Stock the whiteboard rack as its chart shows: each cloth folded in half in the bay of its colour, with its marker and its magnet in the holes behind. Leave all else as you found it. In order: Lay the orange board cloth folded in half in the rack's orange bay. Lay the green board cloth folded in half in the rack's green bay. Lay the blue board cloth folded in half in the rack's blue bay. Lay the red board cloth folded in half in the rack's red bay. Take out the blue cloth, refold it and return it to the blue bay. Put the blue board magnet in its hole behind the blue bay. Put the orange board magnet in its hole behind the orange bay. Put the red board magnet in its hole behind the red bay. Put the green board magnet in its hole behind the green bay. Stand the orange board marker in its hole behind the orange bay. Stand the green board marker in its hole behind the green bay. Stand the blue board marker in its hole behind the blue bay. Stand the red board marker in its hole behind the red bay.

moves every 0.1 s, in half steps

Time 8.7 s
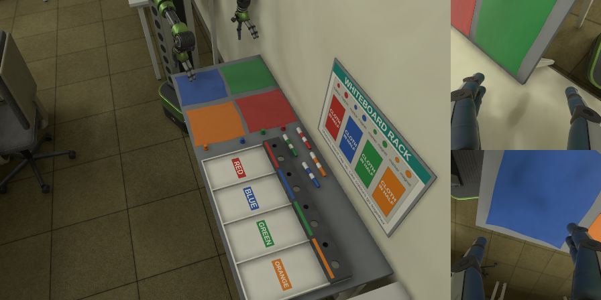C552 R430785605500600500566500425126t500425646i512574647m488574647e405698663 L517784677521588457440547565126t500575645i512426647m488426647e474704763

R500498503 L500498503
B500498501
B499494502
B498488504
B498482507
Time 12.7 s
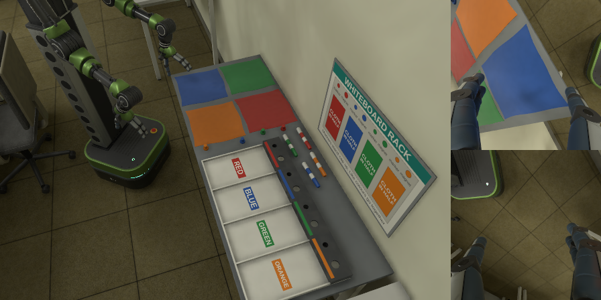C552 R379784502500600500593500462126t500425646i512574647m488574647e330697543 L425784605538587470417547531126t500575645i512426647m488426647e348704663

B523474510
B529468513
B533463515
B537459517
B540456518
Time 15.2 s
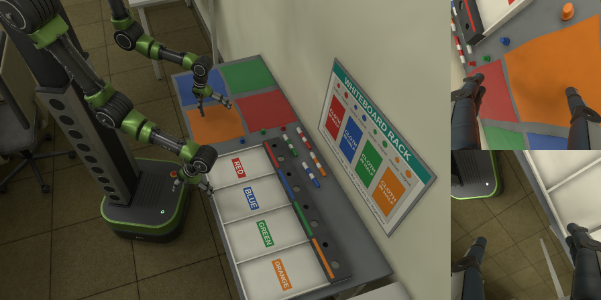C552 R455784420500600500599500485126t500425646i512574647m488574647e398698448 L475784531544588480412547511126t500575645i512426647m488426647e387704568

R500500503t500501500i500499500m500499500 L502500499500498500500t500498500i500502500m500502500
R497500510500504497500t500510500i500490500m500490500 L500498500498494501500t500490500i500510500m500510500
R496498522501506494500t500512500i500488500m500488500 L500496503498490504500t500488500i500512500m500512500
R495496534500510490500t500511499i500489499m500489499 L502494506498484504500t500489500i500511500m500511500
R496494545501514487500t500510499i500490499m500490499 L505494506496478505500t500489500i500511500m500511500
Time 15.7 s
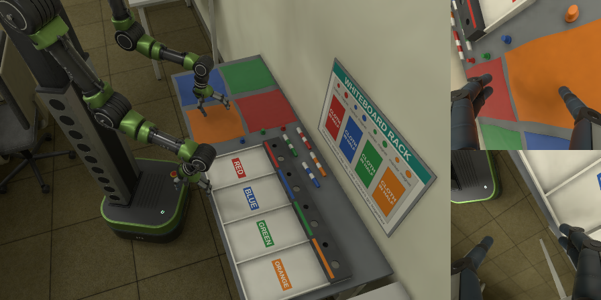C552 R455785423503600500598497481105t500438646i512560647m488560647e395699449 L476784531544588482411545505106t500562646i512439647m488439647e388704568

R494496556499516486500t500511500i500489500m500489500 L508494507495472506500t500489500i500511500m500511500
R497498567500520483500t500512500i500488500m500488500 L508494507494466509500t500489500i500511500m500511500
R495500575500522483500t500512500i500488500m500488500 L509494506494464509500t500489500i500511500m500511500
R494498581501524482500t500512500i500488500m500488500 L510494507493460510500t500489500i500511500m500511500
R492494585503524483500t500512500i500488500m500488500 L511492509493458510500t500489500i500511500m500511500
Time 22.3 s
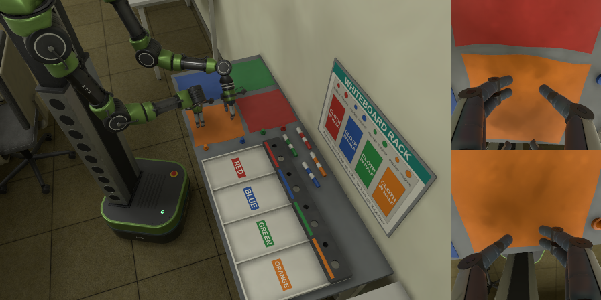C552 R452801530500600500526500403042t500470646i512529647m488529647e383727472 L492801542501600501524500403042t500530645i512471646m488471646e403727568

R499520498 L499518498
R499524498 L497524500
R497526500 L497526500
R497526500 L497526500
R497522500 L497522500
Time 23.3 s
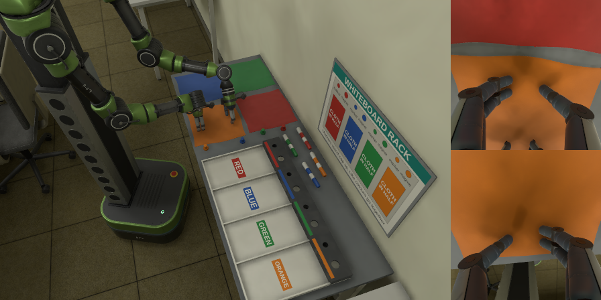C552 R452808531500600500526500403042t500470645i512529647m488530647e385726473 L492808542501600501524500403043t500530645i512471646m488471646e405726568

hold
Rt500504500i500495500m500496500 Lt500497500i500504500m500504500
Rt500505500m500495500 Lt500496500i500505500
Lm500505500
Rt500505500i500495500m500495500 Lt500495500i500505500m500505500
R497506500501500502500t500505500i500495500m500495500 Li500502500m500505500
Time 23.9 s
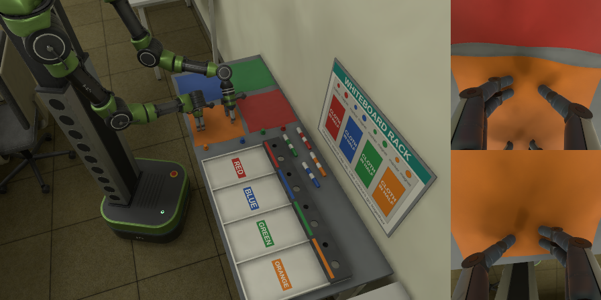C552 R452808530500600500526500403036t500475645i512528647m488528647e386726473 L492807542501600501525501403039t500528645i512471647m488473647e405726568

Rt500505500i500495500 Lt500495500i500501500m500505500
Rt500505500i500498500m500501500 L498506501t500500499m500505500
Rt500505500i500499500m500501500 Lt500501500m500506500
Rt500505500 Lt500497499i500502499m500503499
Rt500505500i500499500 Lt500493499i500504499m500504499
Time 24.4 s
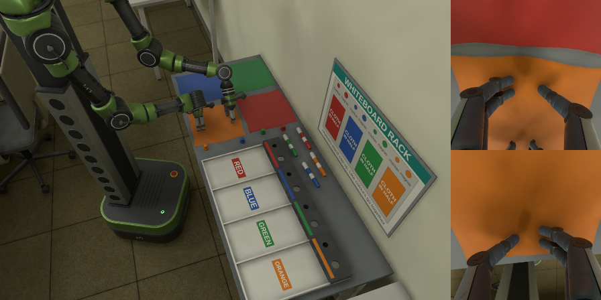C552 R452808531500600500526500403030t500481646i512529647m488529647e386726473 L492808542501600501525501403037t500528645i512473646m488475647e405726568

Rt500507498i500493499m500494499 Lt500486496i500510498m500510497
Rt500516492i500484496m500485496 L498504501t500477492i500516496m500518495
Rt500525487i500477493m500477493 Lt500475489i500520494m500523493
Rt500522488i500477493m500478493 L499500498t500481491i500517494m500521493
Rt500511495i500485496m500488497 Lt500513507i500494504m500493504
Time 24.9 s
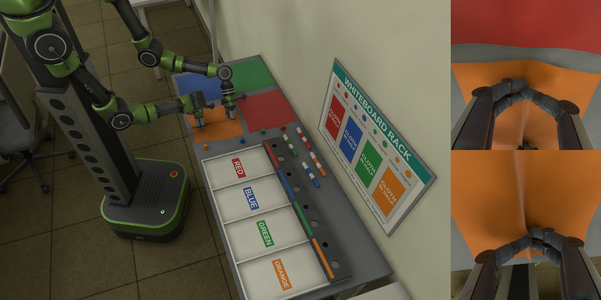C552 R453809530500600500526500403000t500500637i512514643m488512642e386726473 L492808542501600501524501403000t500501636i512493641m488494641e405727568

Rt500504500i500494499m500495500 Lm500487506
Rt500499503i500498501m500499501 Lt500520510m500486506
R497498500t500497504i500500501m500501501 Lt500508503i500493502
Rt500496504i500501501m500501501 Lm500493502
Rt500496503i500502501m500502501 Lt500504501i500496502
Rt500497502 Lt500499501i500501501m500500501
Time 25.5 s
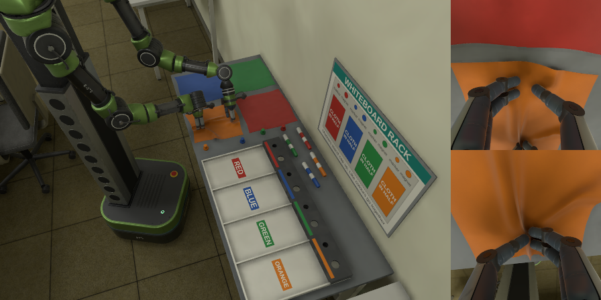C552 R452808531500600500526500403000t500496643i512513644m488513644e386726473 L492808542501600501525500403018t500518645i512483646m488483646e405726568

Rm500502501 Lt500497501i500503501m500503501
Rt500497502i500503502m500503502 Lt500496499i500503499m500503499
Lt500485493i500512495m500513495
Lt500476488i500520492m500520492
Lt500481491i500516494m500516494
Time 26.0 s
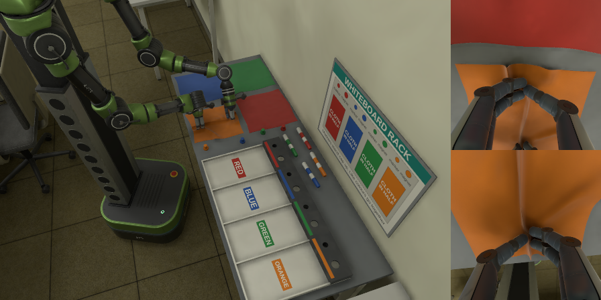C552 R452808531500600500526500403002t500495644i512514645m488514645e386726473 L492808542501600501524500403000t500503640i512496642m488492644e405726568

Lt500491496i500508498m500509497
Lt500496499i500502500m500507498
Lt500500501i500499501m500504499
Lt500502502i500498502m500502500
Lt500503503i500497502m500501501
Lt500504503i500497502m500500501
hold
Rt500502499i500499500m500499500 Lt500498499i500501500m500503499
Rt500510495i500492498m500492498 Lt500488494i500508497m500510496
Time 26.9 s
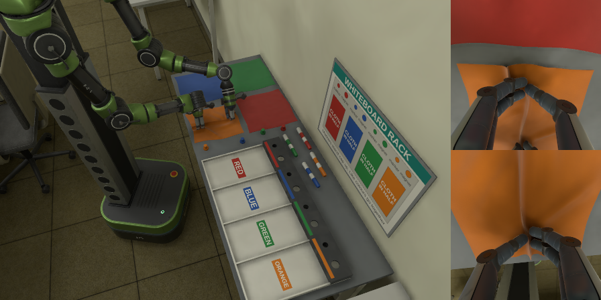C552 R452808531500600500526500403001t500495644i512513645m488514645e386726473 L492808542501600501524500403000t500507644i512494645m488493645e405726568

Rt500519489i500485494m500485494 Lt500480488i500515493m500517492
Rt500521486i500482492m500482492 Lt500479487i500516492m500519491
Ri500482492
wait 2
R497496500 L498496501
R499492498 L498490501
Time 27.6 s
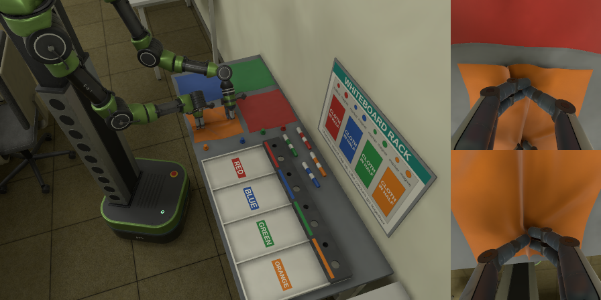C552 R452808530500600500526500403000t500498642i512512645m488511645e386726473 L492808542501600501524500403000t500503642i512499643m488493645e405727568

R497484500 L500484500
R497478500 L500480500
R497476500 L499476498
R498476501 L499476498
R498480501 L499480498
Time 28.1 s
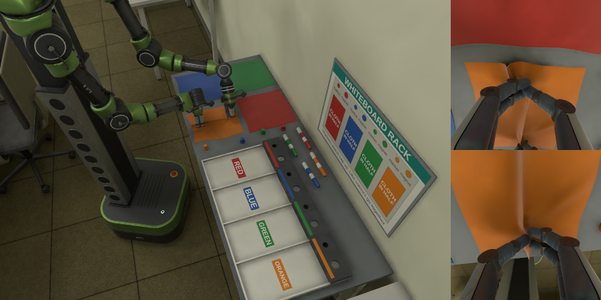C552 R452805531500600500526500403000t500498642i512512645m488511644e384727472 L492805542501600501524500403000t500503641i512499643m488493645e404727568

R498484501 L499484498
R497490500
Rt500520488
hold
hold
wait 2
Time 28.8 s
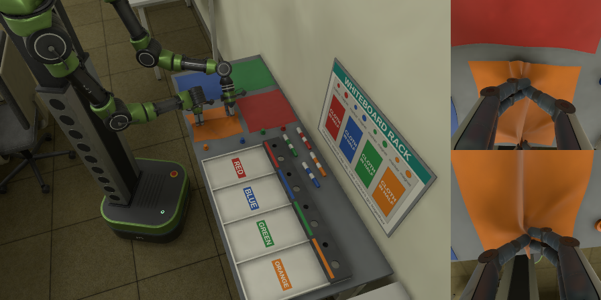C552 R452802531500600500526500403000t500499642i512512645m488511644e384727472 L492802542501600501524500403000t500503641i512499643m488493645e403727568

R499492498 L500490500
R499484498 L500482500
R499476498 L499474498
R497470500 L499470498
R497466500 L499464498
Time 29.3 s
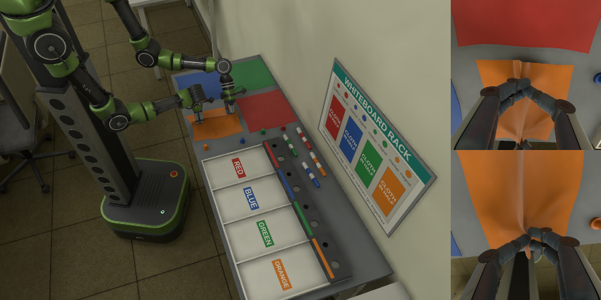C552 R453799531500600500526500403000t500499642i512512645m488511644e384727472 L492799542501600501524500403000t500503641i512499643m488493645e402727568

R496466498 L499464498
R499470498 L499468498
R499476498 L499474498
R499484498
L499490498
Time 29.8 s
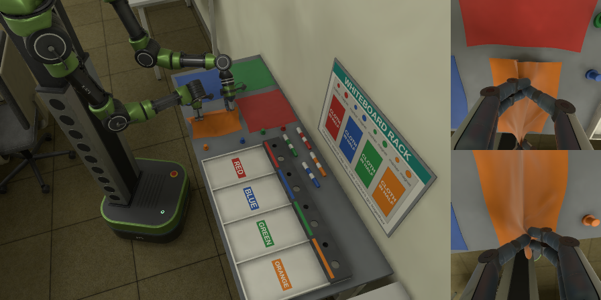C552 R452793531500600500526500403000t500499642i512512645m488511644e383727471 L492793542501600501524500403000t500503641i512499643m488493645e402727568

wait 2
R497498500
hold
R497494500 L498496501
R497488500 L497490502
R499478498 L497478502
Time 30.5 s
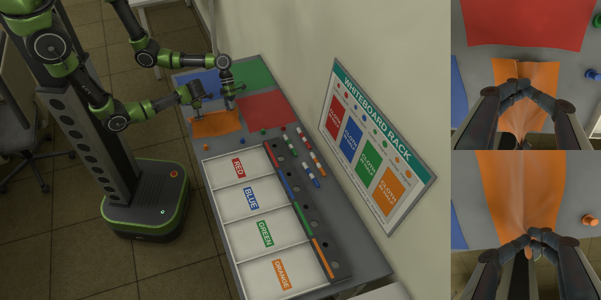C552 R452792530500600500526500403000t500499642i512512645m488511644e383727471 L492792542501600501524500403000t500503641i512499643m488493645e401727568

R499468498 L500468503500498500500
R500458497500498500500 L501458502
R502452499 L501454502500496500500
R502448499500496500500 L501450502
R500448500 L501448502
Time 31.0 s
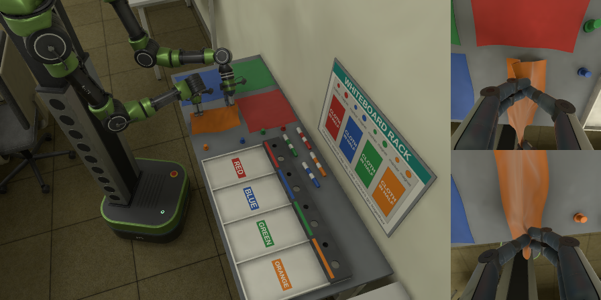C552 R453785530500600500527500404000t500499642i512512645m488511644e383727471 L492785542501600501526500403000t500503641i512499643m488493645e401727568

R499446498 L501446502500498500500
R499448498500498500500 L501444502
R499448498 L501444502500496500500
R499450498500496500500 L498444501
R500450500 L500448500
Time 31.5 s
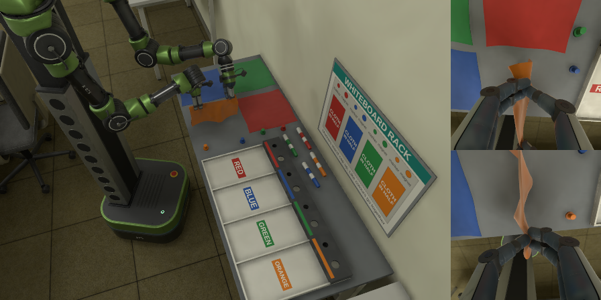C552 R453774530500600500529500404000t500499642i512511645m488511644e384727471 L492773543501600500528500404000t500503641i512499643m488493645e401727568

R499452498 L501452502500498500500
R499458498500498500500 L501458502
R499468498 L501468502500498500500
R499480498 L500480500
R499488498
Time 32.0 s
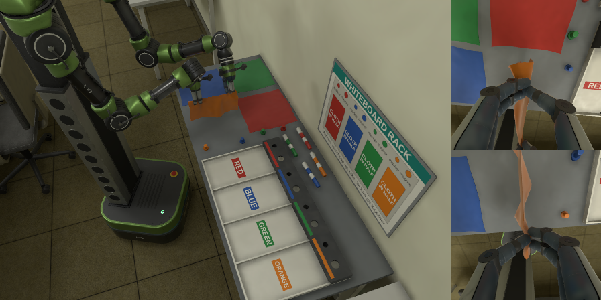C552 R454766530500600500530500405000t500499642i512511645m488511644e385727472 L493766543501600500529500404000t500503641i512499643m488493645e403727568

L497494500
hold
hold
hold
hold
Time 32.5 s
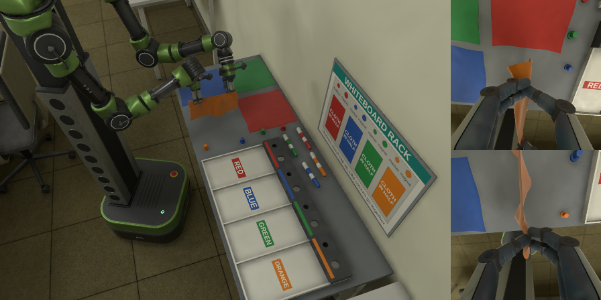C552 R454765530500600500530500405000t500499642i512511645m488511644e385727472 L492765543501600500529500404000t500503641i512499643m488493645e403727568

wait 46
Lm500519490
hold
hold
hold
hold
hold
hold
hold
hold
hold
hold
hold
hold
hold
hold
hold
hold
hold
hold
hold
hold
hold
hold
hold
hold
hold
hold
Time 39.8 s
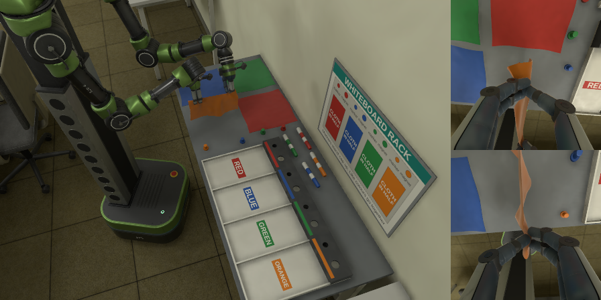C552 R454765530500600500530500405000t500499642i512511645m488511644e385727472 L492765543501600500529500404000t500503641i512499643m488493645e403727568

B502497500
B505491499
B509484499
B512478499
B516473498
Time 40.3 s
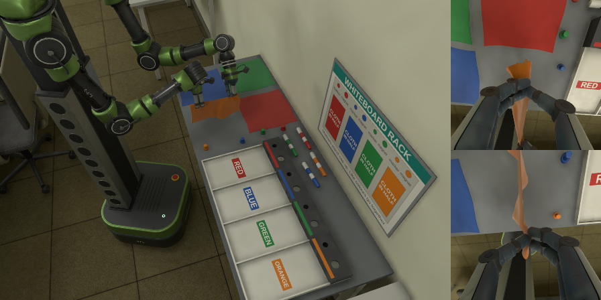C552 R456765524500600500530500405000t500499642i512511645m488511644e388727465 L495765537501600500529500404000t500503641i512499643m488493645e406727561

B519468498
B521462498
B524457497
L499498498 B527453497
Lt500482489 B529450497
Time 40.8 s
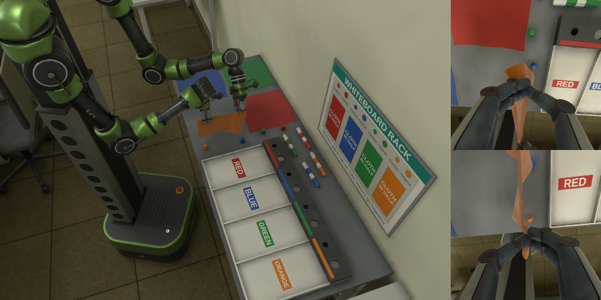C552 R466765496500600500529500404000t500499642i512511645m488511644e396727442 L505765509501600500528500404000t500503641i512499643m488493645e415727538

B531446496
B532443496
B534441496
B535439496
B535438496
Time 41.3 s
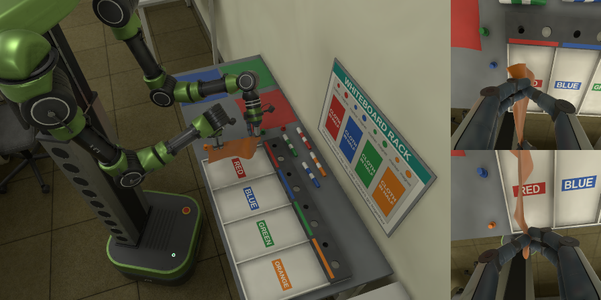C552 R479765460500600500527500404000t500499642i512511645m488511644e408727408 L518765472501600500526500404000t500503641i512499643m488493645e428727503

B535437496
B536437496
B536438496
B535440496
B533441496
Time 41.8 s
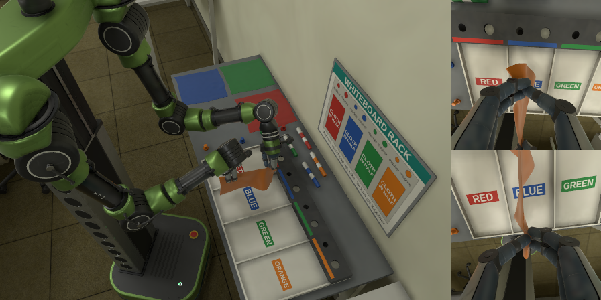C552 R492765421500600501526501403000t500499642i512511645m488511644e420727370 L531765433501600500525500403000t500503641i512499643m488493645e441727465

B532444496
B530447496
B528450497
B526454497
B524459497
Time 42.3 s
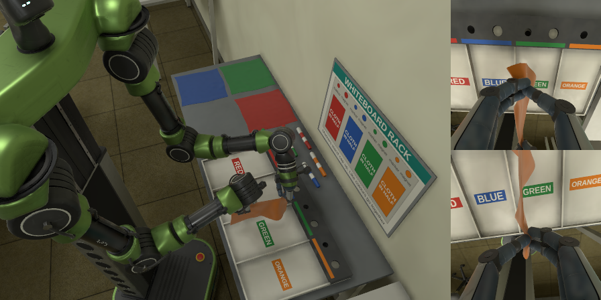C552 R502765390500600501525501403000t500499642i512511645m488511644e429727339 L541765401501600501524500403000t500503641i512499643m488493645e452727434

B521463497
B518468498
B515474499
B512481499
B508486499
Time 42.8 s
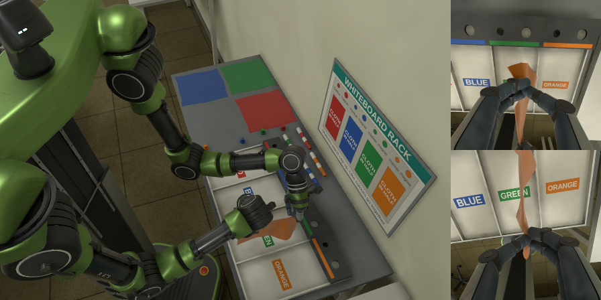C552 R507765373500600501524501403000t500499642i512511645m488511644e434727321 L547765383501600501523500403000t500503641i512499643m488493645e458727415

B504492499
hold
hold
hold
hold
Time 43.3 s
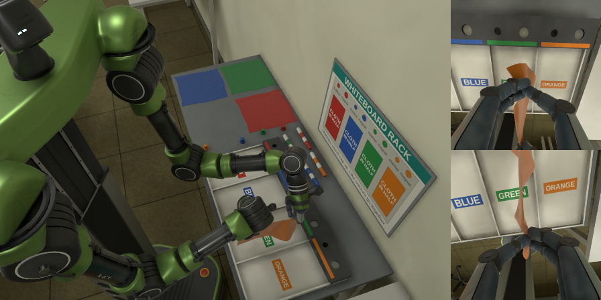C552 R507765372500600500524500403000t500499642i512511645m488511644e435727319 L547765383501600500523500403000t500503641i512499643m488493645e459727413

hold
hold
hold
hold
hold
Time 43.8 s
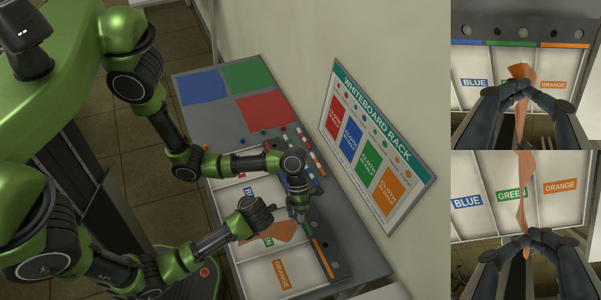C552 R507765372500600501524501403000t500499642i512511645m488511644e435727319 L547765383501600500523500403000t500503641i512499643m488493645e459727413

hold
hold
R499500498 L499500498
R499510498e503512500 L499510498e503512500
R497528500e503528500 L499526498e503528500
